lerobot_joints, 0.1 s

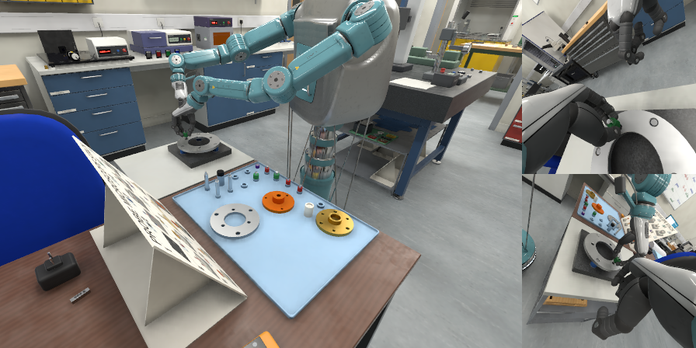R joints 66 17 -41 30 80 -79 -88, 593 -213 102, 0 -1 -100, 9 100 -1, 30, tips 16 16 107, 16 78 107, 6 44 74. L joints 57 -8 -53 47 21 -53 23, 604 -53 80, 0 0 -100, -91 41 0, 11, tips 15 -33 123, 24 -59 125, 6 -59 125. Torso joints 326. Base. Camera 610 975 514, -26 -80 -53, -96 29 3
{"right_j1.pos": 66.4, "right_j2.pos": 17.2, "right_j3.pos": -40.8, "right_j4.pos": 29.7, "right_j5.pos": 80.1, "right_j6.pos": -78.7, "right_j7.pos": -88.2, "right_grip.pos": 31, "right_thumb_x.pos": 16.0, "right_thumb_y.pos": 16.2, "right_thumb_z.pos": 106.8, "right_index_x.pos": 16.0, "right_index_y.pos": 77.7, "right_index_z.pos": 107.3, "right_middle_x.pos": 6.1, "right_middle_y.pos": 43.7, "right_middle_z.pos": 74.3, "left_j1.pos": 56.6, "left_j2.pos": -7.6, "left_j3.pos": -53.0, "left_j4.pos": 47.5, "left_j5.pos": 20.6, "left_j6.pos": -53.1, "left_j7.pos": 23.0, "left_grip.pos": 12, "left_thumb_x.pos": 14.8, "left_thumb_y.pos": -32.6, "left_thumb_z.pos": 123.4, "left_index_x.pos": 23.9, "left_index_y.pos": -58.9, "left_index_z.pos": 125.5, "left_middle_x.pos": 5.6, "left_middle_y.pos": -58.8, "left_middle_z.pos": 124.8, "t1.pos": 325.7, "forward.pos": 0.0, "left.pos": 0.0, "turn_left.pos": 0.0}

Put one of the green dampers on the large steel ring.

{"right_j1.pos": 66.4, "right_j2.pos": 17.2, "right_j3.pos": -40.8, "right_j4.pos": 29.9, "right_j5.pos": 80.1, "right_j6.pos": -78.8, "right_j7.pos": -88.1, "right_grip.pos": 31, "right_thumb_x.pos": 15.5, "right_thumb_y.pos": 15.4, "right_thumb_z.pos": 106.7, "right_index_x.pos": 15.4, "right_index_y.pos": 78.1, "right_index_z.pos": 107.3, "right_middle_x.pos": 6.1, "right_middle_y.pos": 43.9, "right_middle_z.pos": 73.7, "left_j1.pos": 57.3, "left_j2.pos": -7.2, "left_j3.pos": -54.8, "left_j4.pos": 47.3, "left_j5.pos": 21.8, "left_j6.pos": -52.7, "left_j7.pos": 24.0, "left_grip.pos": 0, "left_thumb_x.pos": 15.7, "left_thumb_y.pos": -48.4, "left_thumb_z.pos": 117.8, "left_index_x.pos": 22.1, "left_index_y.pos": -49.5, "left_index_z.pos": 122.3, "left_middle_x.pos": 5.4, "left_middle_y.pos": -51.4, "left_middle_z.pos": 121.8, "t1.pos": 325.4, "forward.pos": -0.1, "left.pos": 0.2, "turn_left.pos": 0.0}
